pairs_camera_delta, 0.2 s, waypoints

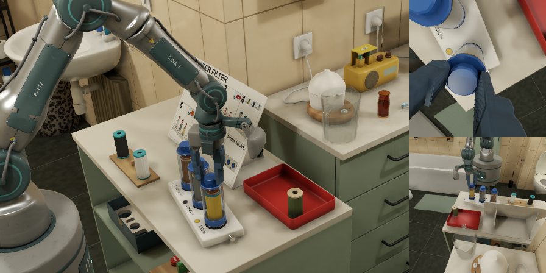R 33 108 1557, 10 86 51, 94 9 -34, 37. Base. Camera 1838, -10 -86 -50

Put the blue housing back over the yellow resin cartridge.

position x=-6 y=+7 z=-7 rotation rx=+2.8 ry=+28.1 rz=+16.7 grip=-9 | base forward=+0 left=+1 turn_left=+0.0
